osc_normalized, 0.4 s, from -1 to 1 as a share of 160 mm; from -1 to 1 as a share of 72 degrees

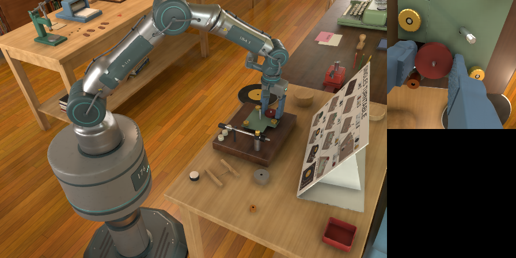R 600 271 71, -9 5 -99, -91 40 10, 44. Base. Camera 663 -803 876, -25 73 -63, 97 24 -10

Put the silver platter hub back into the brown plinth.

[-0.006, 0.005, 0.076, 0.000, 0.000, 0.000, -0.30, 0.000, 0.000, 0.000]
